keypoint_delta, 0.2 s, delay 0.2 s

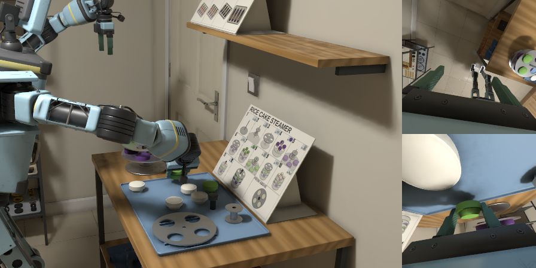R -71 683 1591, -21 73 65, -95 -1 -30, 53. L -409 321 2088, 0 100 0, 48 0 -88, 110. Base. Camera 725, 1 32 95, 100 -2 0

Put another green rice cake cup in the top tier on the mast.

R500468500496499499505499501 L500500500 B500500500
